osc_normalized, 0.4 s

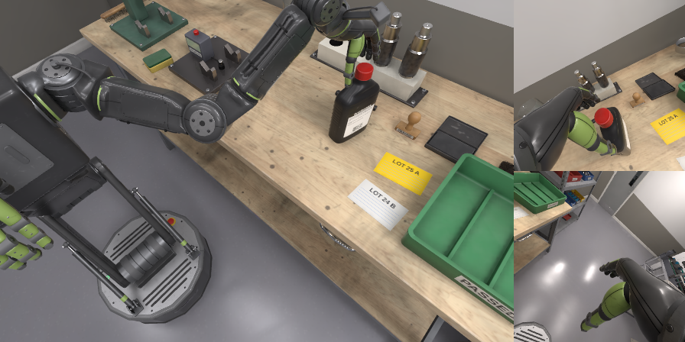R 358 49 515, 0 0 -100, 100 0 0, 96, tips 15 -12 123, 21 106 124, 4 106 125, -13 107 122, -28 104 102. L 466 706 385, 23 5 -97, 5 -100 -4, 89, tips 15 5 124, 21 -99 125, 4 -98 126, -12 -99 122, -28 -99 105. Camera 701 176 834, -42 33 -85, 72 69 -9

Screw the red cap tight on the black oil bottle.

[0.000, 0.000, 0.000, 0.000, 0.000, 0.000, -1.00, 0.000, 0.000, 0.000, 0.000, 0.000, 0.000, 0.000, 0.000, 0.000, 0.000, 0.000, 0.000, 0.000, 0.000, 0.000, -0.016, -0.050, -0.023, 0.030, -0.263, 0.755, -0.85, 0.000, 0.000, 0.000, 0.000, 0.000, 0.000, 0.000, 0.000, 0.000, 0.000, 0.000, 0.000, 0.000, 0.000, 0.000]
